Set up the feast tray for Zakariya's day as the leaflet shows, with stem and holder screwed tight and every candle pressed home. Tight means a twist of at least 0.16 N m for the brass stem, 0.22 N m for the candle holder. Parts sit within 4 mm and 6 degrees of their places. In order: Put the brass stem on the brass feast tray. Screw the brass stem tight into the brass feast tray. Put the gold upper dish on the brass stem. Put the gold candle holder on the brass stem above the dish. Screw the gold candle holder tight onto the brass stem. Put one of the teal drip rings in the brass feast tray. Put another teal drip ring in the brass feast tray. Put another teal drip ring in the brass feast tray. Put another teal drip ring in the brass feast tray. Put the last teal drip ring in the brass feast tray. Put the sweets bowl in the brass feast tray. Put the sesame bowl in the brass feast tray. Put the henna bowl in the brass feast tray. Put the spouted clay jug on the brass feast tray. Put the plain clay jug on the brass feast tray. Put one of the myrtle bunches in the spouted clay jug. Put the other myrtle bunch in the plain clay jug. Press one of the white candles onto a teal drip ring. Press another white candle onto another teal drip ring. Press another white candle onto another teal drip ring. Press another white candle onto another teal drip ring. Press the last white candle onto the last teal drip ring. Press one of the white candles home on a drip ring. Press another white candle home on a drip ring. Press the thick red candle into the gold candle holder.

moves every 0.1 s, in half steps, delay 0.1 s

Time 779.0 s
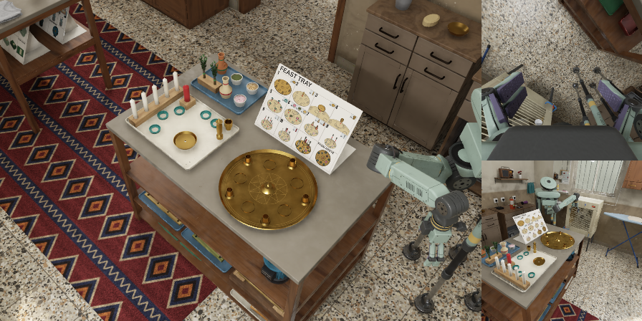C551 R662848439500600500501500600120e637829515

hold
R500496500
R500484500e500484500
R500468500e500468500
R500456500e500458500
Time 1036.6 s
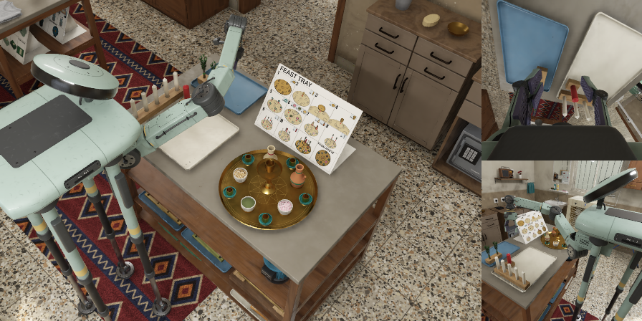C551 R496837647485599506458499409069e481796559

R448502594500520498500
R453506588502518498500
R457510581502516498500
R465520563
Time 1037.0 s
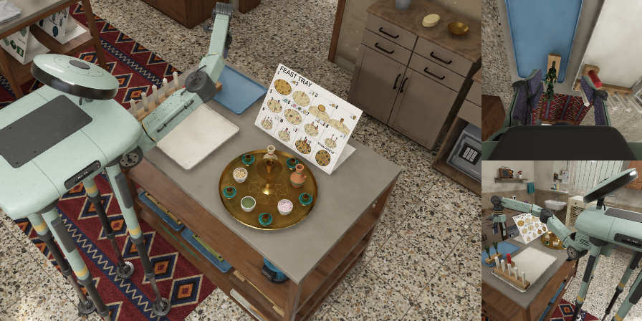C551 R486837667488599507446499416069e473798578

R477530542500504500500
R490530521
R497524508
R500514500
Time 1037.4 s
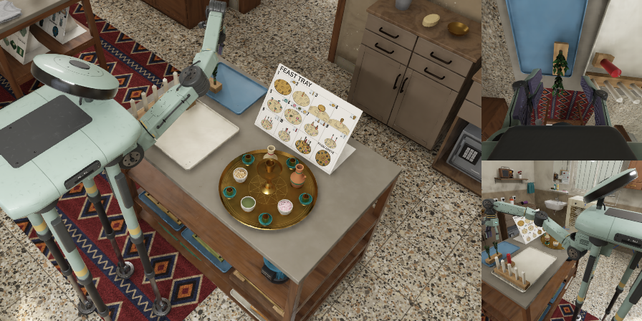C551 R480842677488599507442499419069e468802587

hold
hold
R502500500
hold
hold
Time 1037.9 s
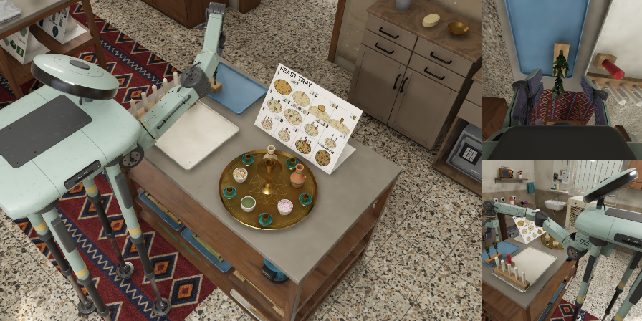C551 R480844677489599507442499419069e469803587

R496518502500500500485
R494538504
R498558504
R500570502
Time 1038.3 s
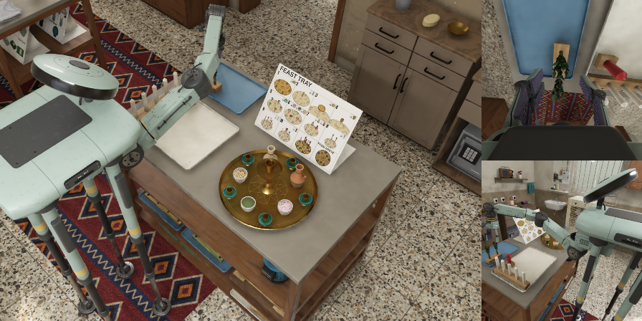C551 R479848678489599507442499419062e470804586

R500568500
R500558498
R500540500
R500524500
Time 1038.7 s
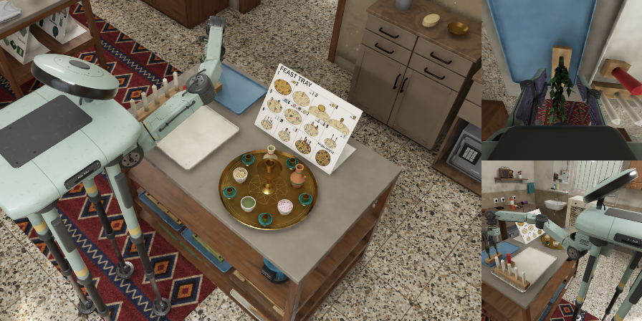C551 R479862678489599507442499419054e474810584

R500512500
hold
hold
R500500500
R500500500500500500475
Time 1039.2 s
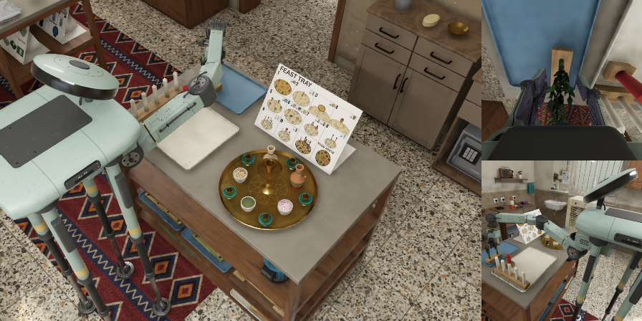C551 R479865678489599507442499419054e474812584

hold
hold
hold
hold
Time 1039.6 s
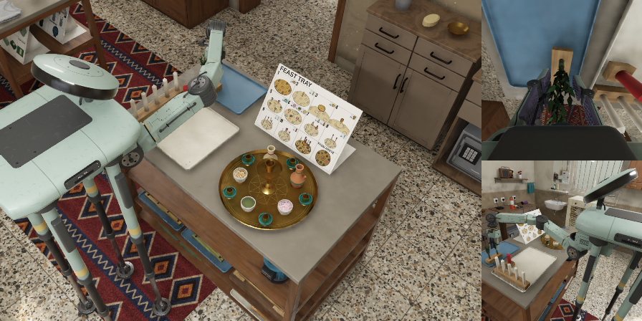C551 R479865678489599507442499419038e474812584

hold
R500496500
R500480500
R500458500
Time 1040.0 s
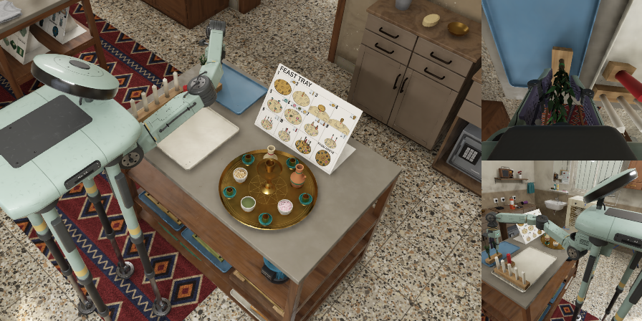C551 R479865678489599507442499419036e474811584

R500432500
R500416496
R510420481500506500500
R523432462500512500500
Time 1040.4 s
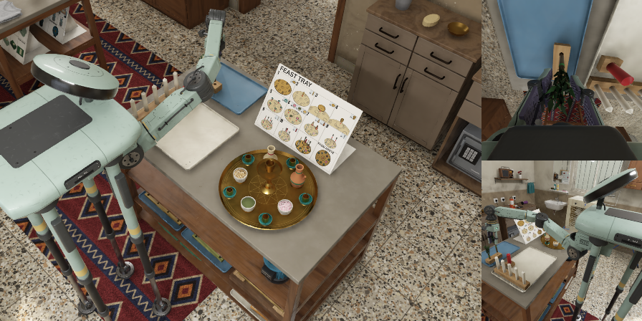C551 R480850677489599508442500419036e471806585

R541448439500520500500
R550458422500526500500
R555464412500528502500
R558470408500530502500e537486411
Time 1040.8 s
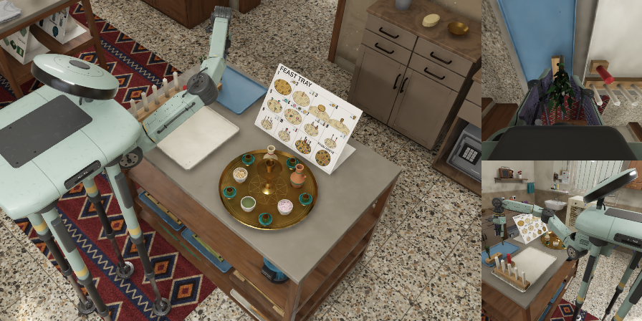C551 R489839663491599510429501429036e476799573

R560476408498530502500e531492414
R560482408498530500500e529500418
R557482410498530500500e523504420
R557484410500530502500e516502421
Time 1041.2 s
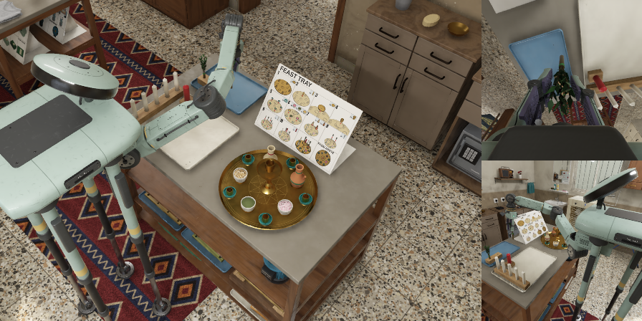C551 R501834644493599512415501447036e483796554

R560484406500530502500e510494421
R560484408498530500500e504490426
R558484408498530500500
R558486408498530500500
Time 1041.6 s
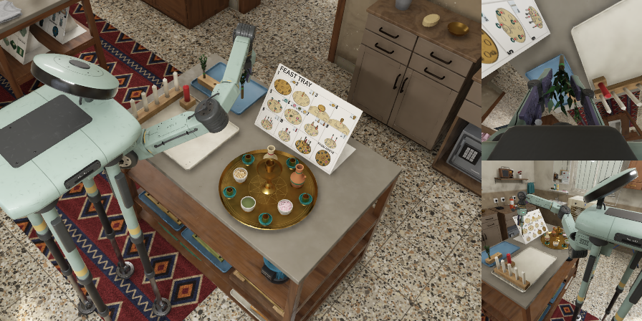C551 R514830624496599513405500468036e486796536

R560486406500530500500
R560486406500530500500
R560488408500530500500
R560488408498530500500
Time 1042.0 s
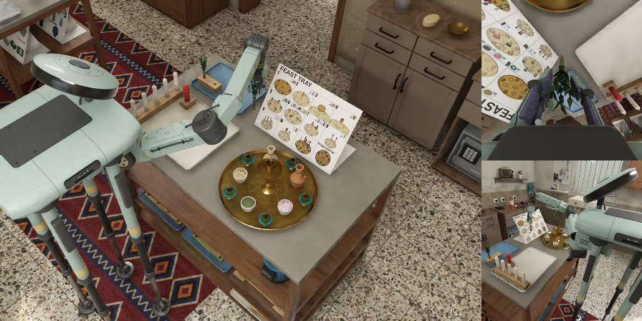C551 R526827604499599514401500489036e485794522

R560490406498532500500
R560490406500532500500
R558490408500530500500
R558492406498530500500
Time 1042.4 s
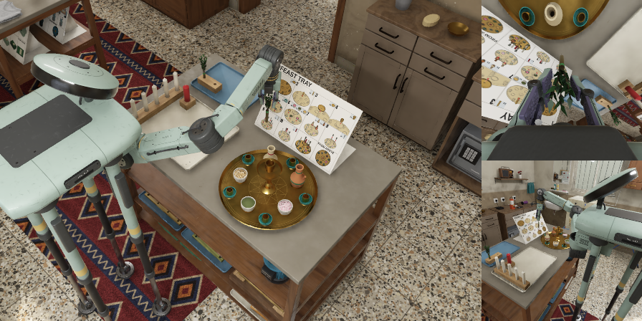C551 R539825584502599514401500513036e482794511

R560494406498530500500
R560494406500530500500
R560496406500530500500
R560500406498532498500
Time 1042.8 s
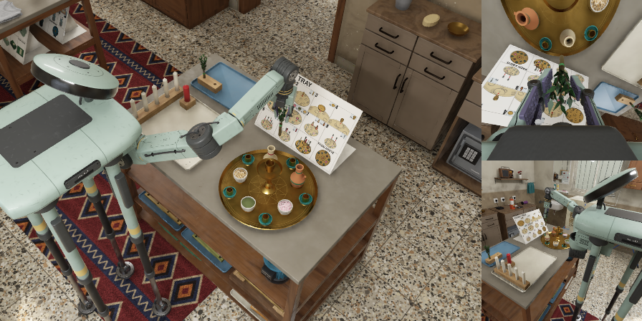C551 R552823563504599514406499535036e481794506

R560504406498532498500
R557510410498530498500
R550522422500522500500
R541534437500512500500
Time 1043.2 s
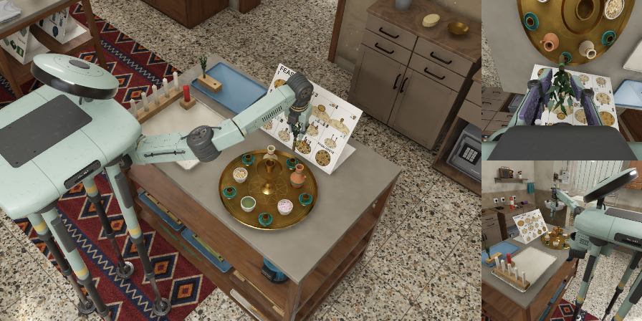C551 R564825544507599512416500555036e481795504

R525546464
R511552485498502498500
R502544496
R500528500
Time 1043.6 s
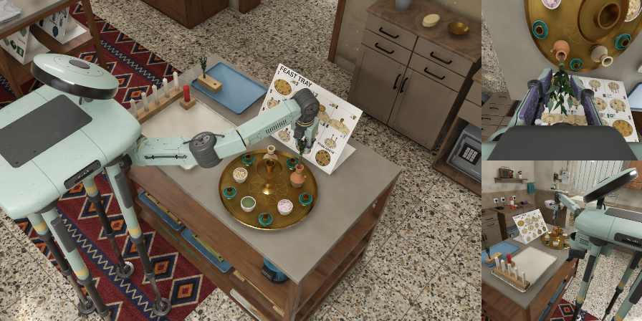C551 R569835537508599511418500558036e482800502

R500512502
R500504500
hold
hold
hold
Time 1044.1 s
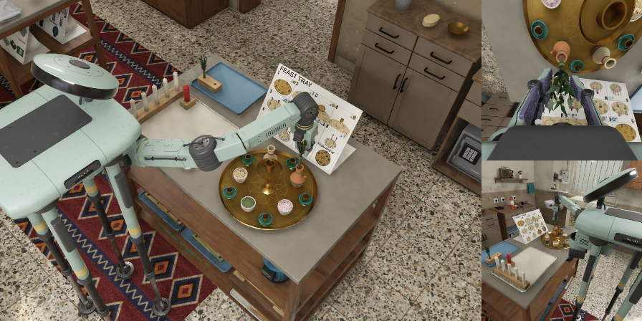C551 R569837537508599511418500558036e482802500

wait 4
R502500502
R504504504
R505508506
R504510504
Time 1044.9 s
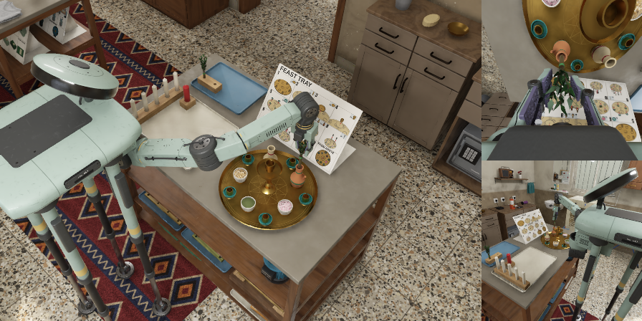C551 R569838537508599511418500558036e483802500

R500510502
R498510500
R500510500
R500512500
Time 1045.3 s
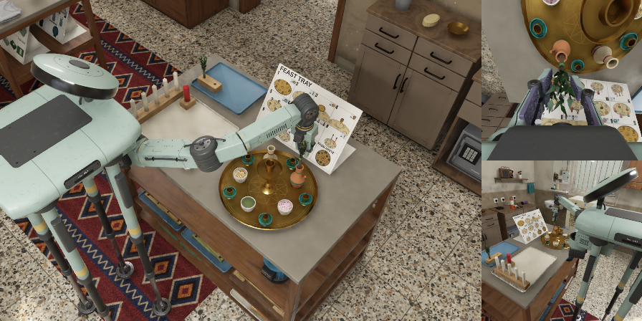C551 R569840538508599511418500558036e483803500

R500512500
R500512498
R500512498
R500512500
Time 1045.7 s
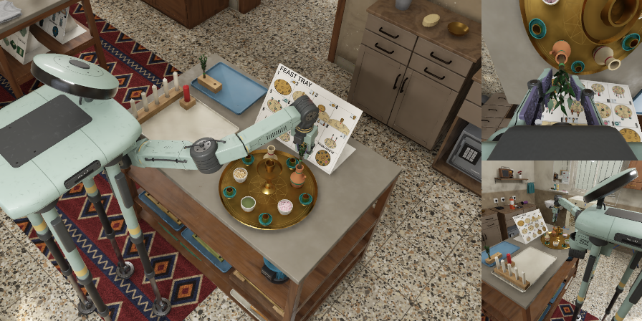C551 R569843537508599511418500558036e483804499

R500512500
R500512500
R500512500
R500510500
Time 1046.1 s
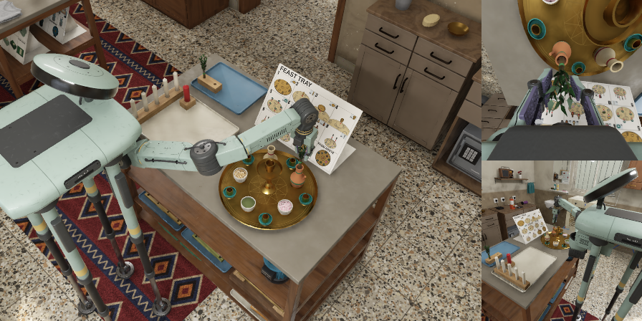C551 R569845537508599511418500558036e483805498

R500510500
R500512500
R500512500
R500512500
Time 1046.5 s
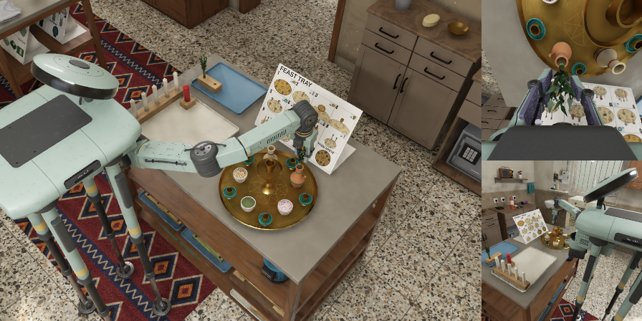C551 R569848537508599511418500558036e483806497

R500512500
R500512500
R500512500
R500508500
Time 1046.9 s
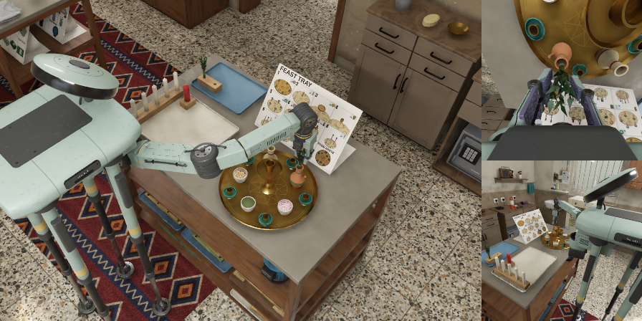C551 R569850538508599511418500558036e483808496

R500504500
R500498500
hold
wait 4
R500498500500500500516
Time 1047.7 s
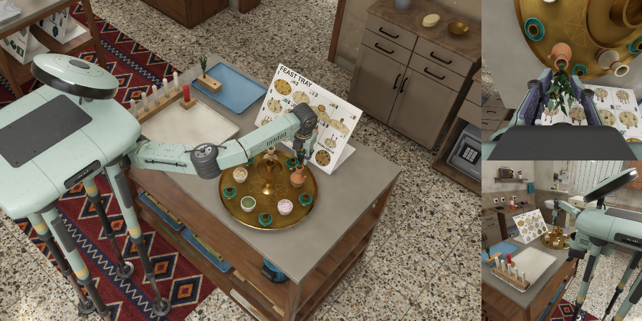C551 R569850538508599511418500558036e483808496

hold
hold
hold
hold
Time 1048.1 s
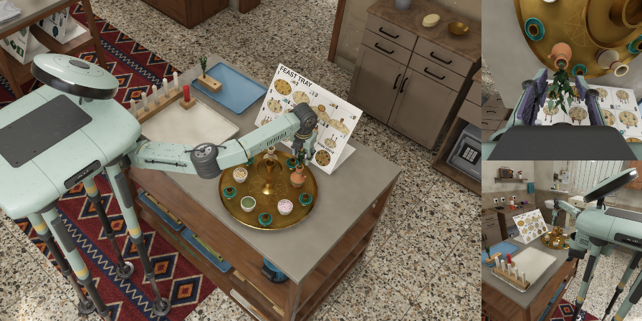C551 R569850538508599511418500558053e483808496

hold
R500490500
R500470500
R500444500
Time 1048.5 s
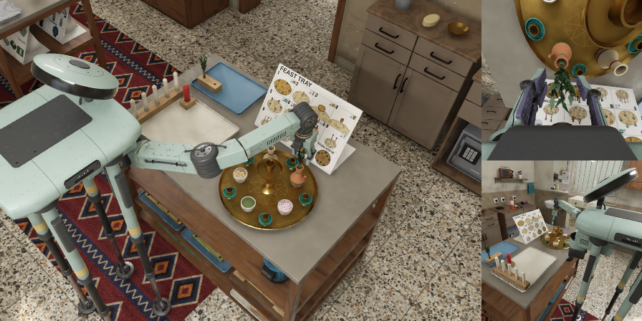C551 R569849538508599511418500558054e483807496

R500416500
R500404502
R498412504
R486430519500496500500
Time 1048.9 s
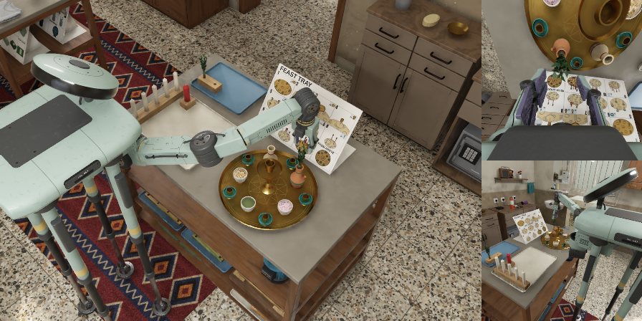C551 R569831538508599512418500558054e483800503

R468448546500490500500
R452462570498486500500
R445476584498484500500
R438486593500482500500
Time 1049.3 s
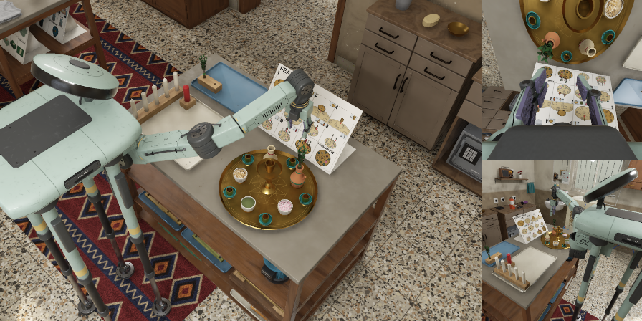C551 R562820549508599512414501551054e481794507

R436494593502482502500
R436498595502482502500
R436500595500482502500
R436502593500482500500
